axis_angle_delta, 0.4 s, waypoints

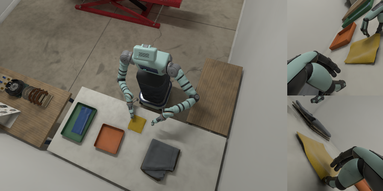R 560 -21 21, 45 21 -87, 79 36 50, 23, tips 12 23 104, 18 58 105, 4 58 105. L 567 212 103, 20 -17 -97, -74 62 -26, 18, tips 13 -24 104, 18 -54 105, 3 -54 105. Base. Camera 826 362 1580, -30 -21 -93, -35 93 -10

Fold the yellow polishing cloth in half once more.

right position: 0.2 0.2 1.0; rotation: -0.45 0.90 0.01 1.4; gripper: 3.0; thumb: 0.1 -0.6 0.1
left position: 0.0 0.0 0.0; gripper: 1.8; thumb: 0.0 0.1 0.0; index: 0.0 0.0 0.0; middle: 0.0 0.0 0.0
base: 0.0 0.0 0.0
